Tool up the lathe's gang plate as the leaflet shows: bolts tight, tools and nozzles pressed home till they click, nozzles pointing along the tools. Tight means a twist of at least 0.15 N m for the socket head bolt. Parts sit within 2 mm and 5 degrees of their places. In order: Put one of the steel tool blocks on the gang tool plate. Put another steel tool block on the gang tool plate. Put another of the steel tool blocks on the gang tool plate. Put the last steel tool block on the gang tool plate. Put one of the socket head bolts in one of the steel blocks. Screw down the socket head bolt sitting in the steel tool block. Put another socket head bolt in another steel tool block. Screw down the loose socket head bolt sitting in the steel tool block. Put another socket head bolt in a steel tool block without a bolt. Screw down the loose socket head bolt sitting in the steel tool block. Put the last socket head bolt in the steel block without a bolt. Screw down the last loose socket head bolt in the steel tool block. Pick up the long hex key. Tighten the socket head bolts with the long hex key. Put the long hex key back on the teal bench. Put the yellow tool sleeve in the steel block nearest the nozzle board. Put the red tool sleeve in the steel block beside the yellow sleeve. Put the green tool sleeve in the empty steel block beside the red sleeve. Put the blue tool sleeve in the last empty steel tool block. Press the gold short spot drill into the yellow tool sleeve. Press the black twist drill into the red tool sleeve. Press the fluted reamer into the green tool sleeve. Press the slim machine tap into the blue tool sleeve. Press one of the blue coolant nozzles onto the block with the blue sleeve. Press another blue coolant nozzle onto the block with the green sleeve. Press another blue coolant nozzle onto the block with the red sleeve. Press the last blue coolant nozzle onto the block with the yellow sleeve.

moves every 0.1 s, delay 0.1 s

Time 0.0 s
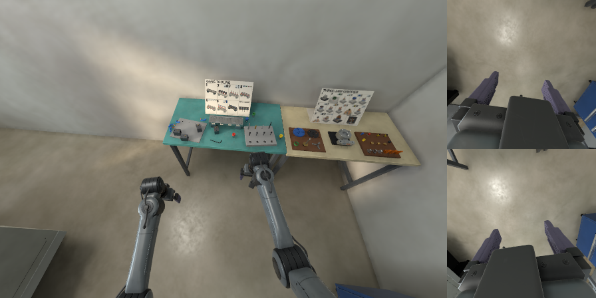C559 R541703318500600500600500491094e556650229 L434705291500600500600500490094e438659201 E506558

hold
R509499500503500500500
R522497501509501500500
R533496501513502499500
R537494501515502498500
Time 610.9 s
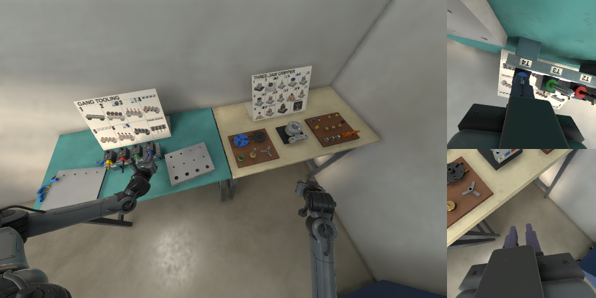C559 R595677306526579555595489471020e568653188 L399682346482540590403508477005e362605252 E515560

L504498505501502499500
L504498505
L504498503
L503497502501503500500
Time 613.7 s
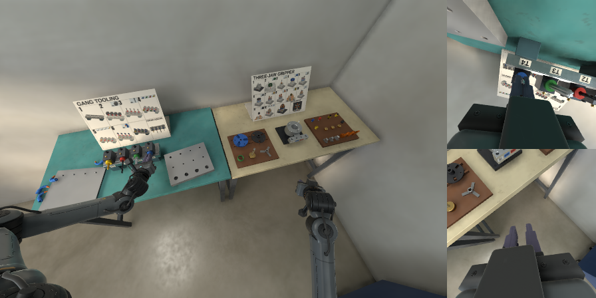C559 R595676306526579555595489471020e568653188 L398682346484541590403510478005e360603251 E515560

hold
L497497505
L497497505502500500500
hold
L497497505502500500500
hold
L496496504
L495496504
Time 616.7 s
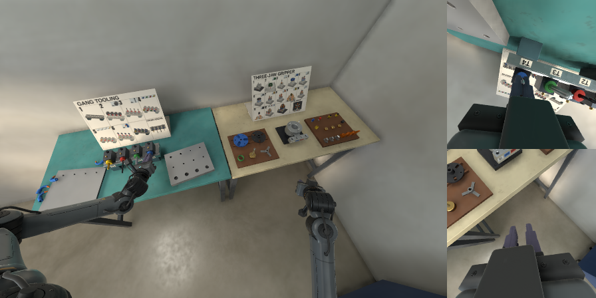C559 R595676306526579555595489471020e568653188 L398682346485540590403514478005e360603251 E515560

L504497507
L503498506
L503498506501501501500
L504498506
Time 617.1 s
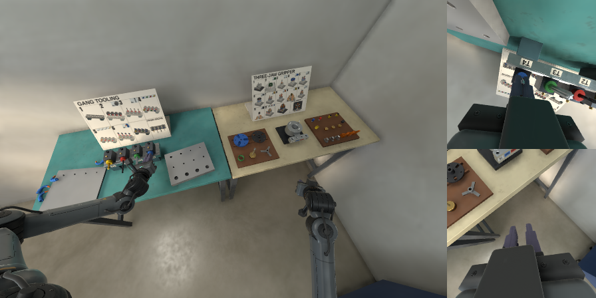C559 R595676306526579555595489471020e568653188 L398682346484540590404513477005e361603251 E515560

L505498506502502499500
L504499506502502497500
L504499506502502496500
L504499505502502498500
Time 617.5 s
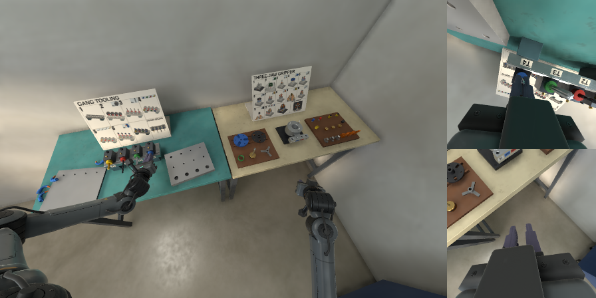C559 R595676306526579555595489471020e568653188 L398682346484540590404514476005e361604251 E515560

L504499505500502502500
L504499505500503503500
hold
L504499505501502497500
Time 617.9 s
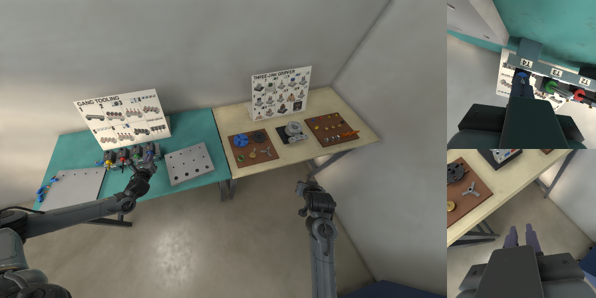C559 R595676306526579555595489471020e568653188 L398682346483540590404512477005e361604251 E515560

L504498505502502495500
hold
L504498505500502501500
hold
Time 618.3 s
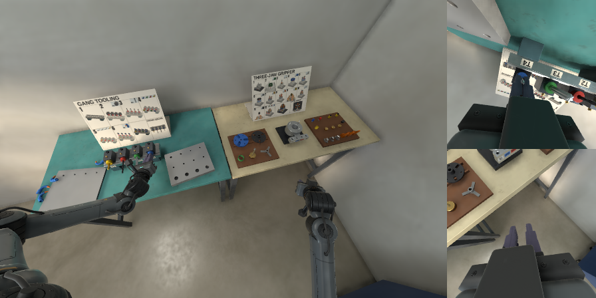C559 R595676306526579555595489471020e568653188 L398682346484539591404516477005e361604251 E515560

hold
L504498505501503500500
L503498507502502503500
L502498510502501507500
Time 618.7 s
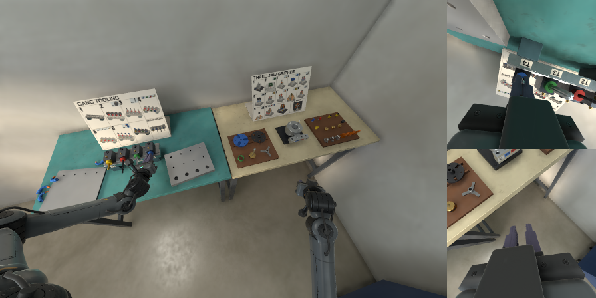C559 R595676306526579555595489471020e568653188 L398682346483540590404513477005e361604251 E515560

L501497512502501508500
L501498502501500497500
hold
hold
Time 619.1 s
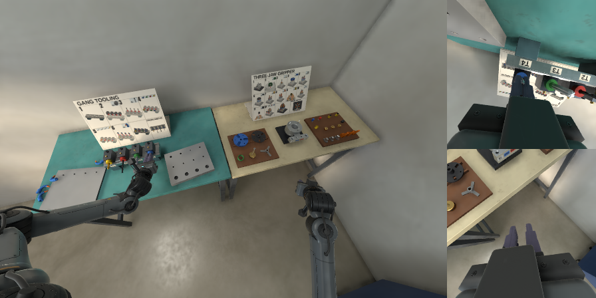C559 R595676306526579555595489471020e568653188 L398682346480539590404509475005e362605252 E515560

hold
hold
hold
L501499503
L501499504
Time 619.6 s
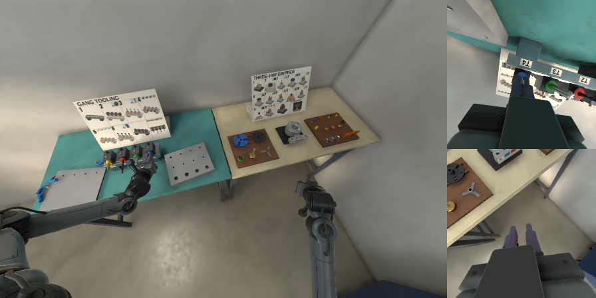C559 R595676306526579556595489471020e568653188 L398682346481539590404511475005e361605251 E515560

hold
hold
L500498504
hold
L499497504
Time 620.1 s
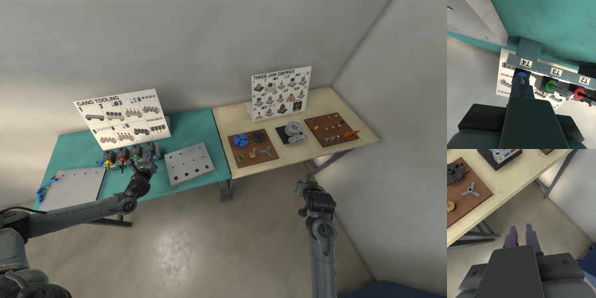C559 R595676306526579555595489471020e568653188 L398682346481539590404511475005e361605251 E515560

hold
L500498505501501500500
hold
L499498504
hold
L500498505
L500497505
hold
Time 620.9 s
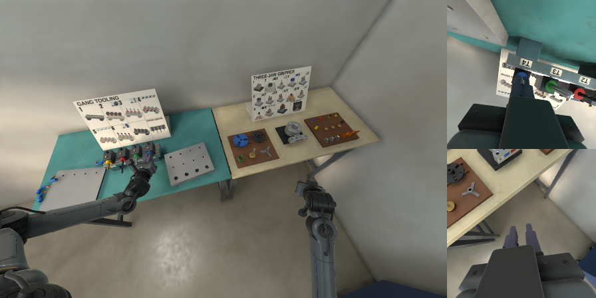C559 R595676306526579555595489471020e568653188 L398682346482540590404511476005e361605251 E515560

L501498505
hold
L502498505
L502499505
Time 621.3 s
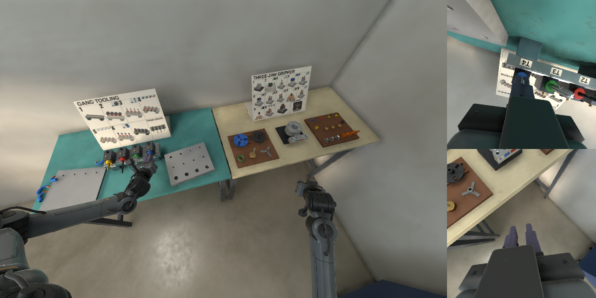C559 R595676306526579555595489471020e568653188 L398682346481540590404511475005e361605251 E515560

L502500505
L501500505
hold
L501501504
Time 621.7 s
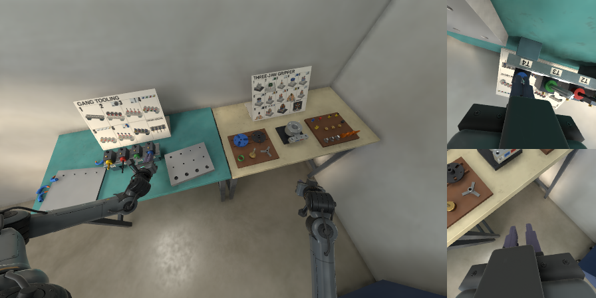C559 R595676306526579555595489471020e568653188 L398682346481539590404511475005e362605251 E515560

L500501504
L499500504
L500499503
L499499503
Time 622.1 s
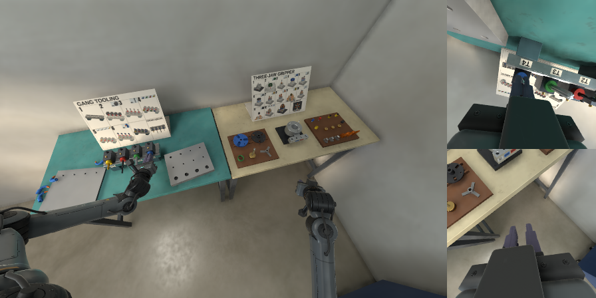C559 R595676306526579556595489471020e568653188 L398682346482539590404511476005e361605251 E515560

hold
L499498503
L499497504
L499496504
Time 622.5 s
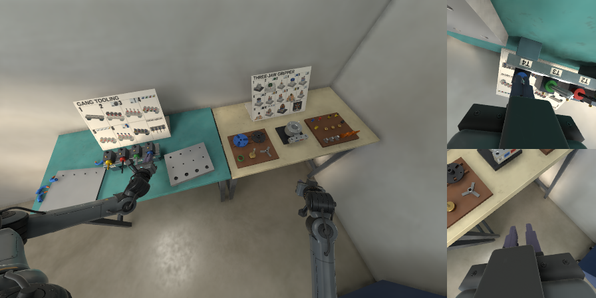C559 R595676306526579556595489471020e568653188 L398682346482540590404511476005e361605251 E515560

L500496504
hold
L501496505
L502496506
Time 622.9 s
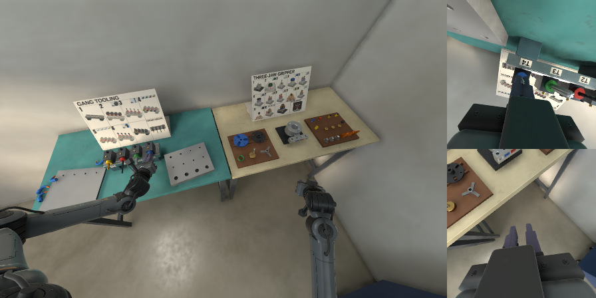C559 R595676306526579555595489471020e568653188 L398682346482540590404510476005e361604251 E515560

hold
L503497506
L504497506
L504498507
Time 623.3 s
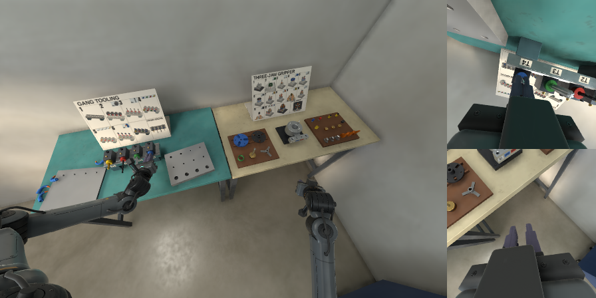C559 R595676306526579555595489471020e568653188 L398682346481540590404510475005e361605251 E515560

L505499507
L505499506
L505500506
L504500505
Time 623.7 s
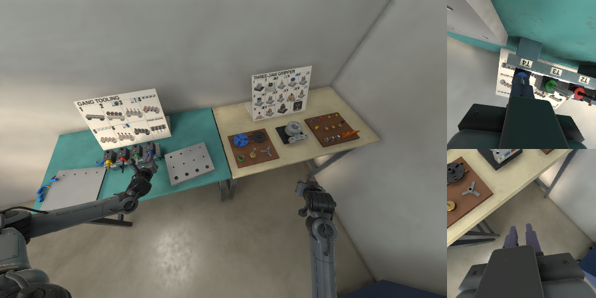C559 R595676306526579555595489471020e568653188 L399682346480540590404510475005e362606252 E515560

L502499505501502500500
L501498504500502501500
L500497504
L499497504
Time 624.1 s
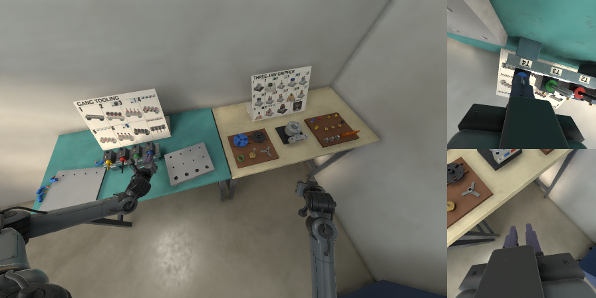C559 R595676306526579555595489471020e568653188 L398682346481540590404509475005e362605251 E515560

L499496504
L498496504
hold
hold
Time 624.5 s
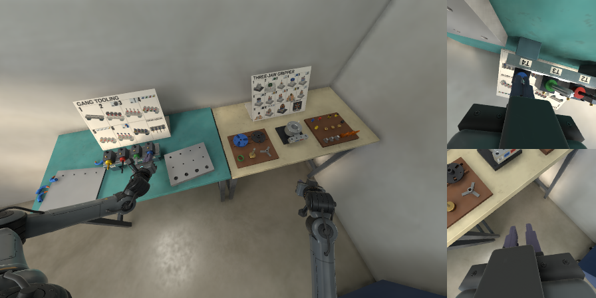C559 R595676306526579555595489471020e568653188 L398682346482540590403509476005e361604251 E515560

L498497504
L497497505
hold
L496498504
L495498504
L494497504
L494497504
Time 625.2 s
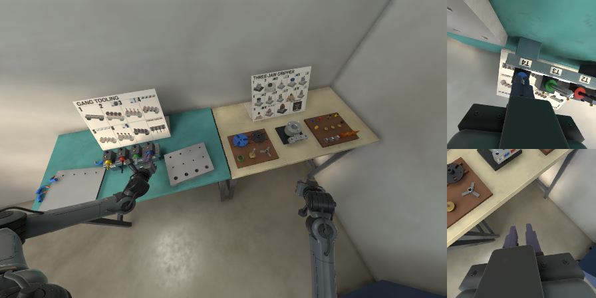C559 R595676306526579556595489471020e568653188 L398682346482540590403510477005e361604251 E515560

L493498503
L492497503
L491496503
L491495503
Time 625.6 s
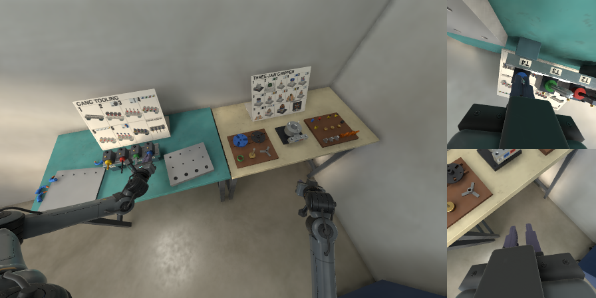C559 R595676306526579556595489471020e568653188 L398682346483540590403510478005e360603251 E515560

L490494503
hold
L491494504502499502500
L493495506501500501500
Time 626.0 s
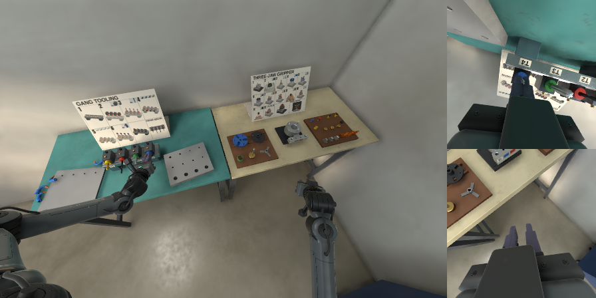C559 R595676306526579556595489471020e568653188 L397682346484541590403510478005e360602251 E515560

L494496506501501500500
L495496507501502500500
hold
L496496507502501500500
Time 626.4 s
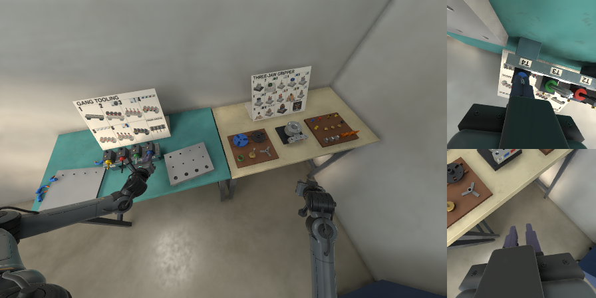C559 R595676306526579555595489471020e568653188 L398682346486541590403511480005e359602251 E515560

L497496506
hold
hold
hold
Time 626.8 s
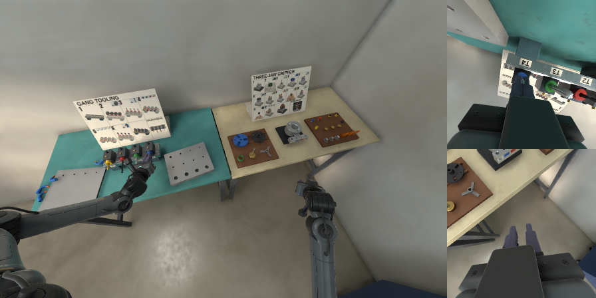C559 R595676306526579555595489471020e568653188 L398682346486541590403511480005e360602251 E515560

L497496505
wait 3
L498494503
L498493502
L497491502
L498491503
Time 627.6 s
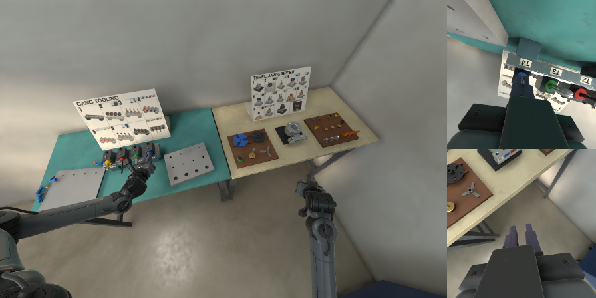C559 R595676306526579556595489471020e568653188 L398682346486542590403511480005e359602250 E515560

L497491505
L497491507
L496491508
L496492508
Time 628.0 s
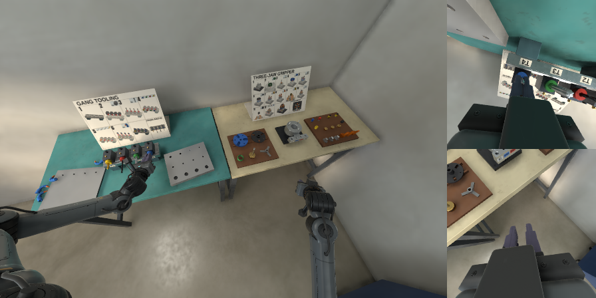C559 R595676306526579555595489471020e568653188 L398681346486542590403511479005e359601251 E515560

L497494508
L497496507503501500500
L498497507
L498498507
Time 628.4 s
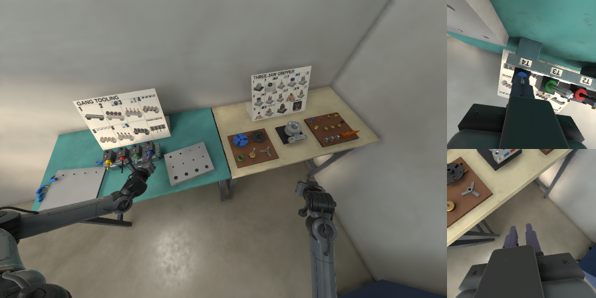C559 R595676306526579555595489471020e568653188 L398682346486541590403512479005e359602251 E515560

hold
L499498506
L499498505
hold
